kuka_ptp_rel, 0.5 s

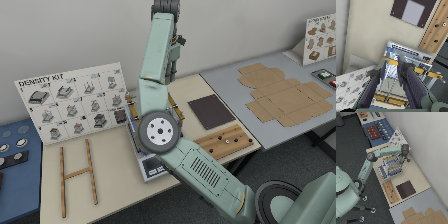R joints -29 116 72 69 70 114 38, 760 -93 1105, 0 0 -100, -100 -7 0, 26. Torso joints 606. Base. Camera 325 251 1542, 50 -41 -76, -62 -79 1

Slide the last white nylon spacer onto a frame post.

PTP_REL {A1 -5.58, A2 -1.53, A3 -4.14, A4 25.01, A5 -7.38, A6 -6.31, A7 -21.91}
